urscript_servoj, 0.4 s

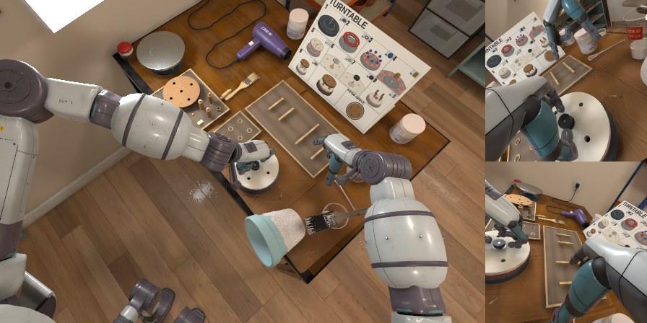R joints 130 51 -98 82 113 -52 -16, 866 -249 869, -12 12 -99, 74 68 0, 85, tips 21 -14 152, 21 130 153, 9 54 93. L joints 143 27 -119 107 63 -45 68, 762 -56 816, -1 -1 -100, -88 47 0, 23, tips 24 -28 133, 25 -89 136, 9 -54 92. Torso joints 287. Base. Camera 481 -184 1695, 29 18 -94, 51 -86 -1
servoj([2.2723, 0.8983, -1.7105, 1.4358, 1.9650, -0.9097, -0.2803]) # right
rq_move(73) # right
set_thumb([0.021, -0.014, 0.152]) # right
set_index([0.021, 0.130, 0.153]) # right
set_middle([0.009, 0.054, 0.093]) # right
servoj([2.5014, 0.4656, -2.0725, 1.8618, 1.0971, -0.7853, 1.1878]) # left
rq_move(205) # left
set_thumb([0.024, -0.028, 0.133]) # left
set_index([0.025, -0.089, 0.136]) # left
set_middle([0.009, -0.054, 0.092]) # left
set_torso([0.287])
set_base([0.000, 0.000, 0.0000])

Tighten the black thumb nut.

servoj([2.2815, 0.8989, -1.7203, 1.4386, 1.9691, -0.9074, -0.2791]) # right
set_thumb([0.022, -0.013, 0.152]) # right
servoj([2.4870, 0.3087, -2.0278, 1.8362, 1.1067, -1.3370, 1.9551]) # left
set_thumb([0.024, -0.027, 0.133]) # left
set_index([0.025, -0.089, 0.135]) # left
set_middle([0.009, -0.055, 0.092]) # left
set_torso([0.286])
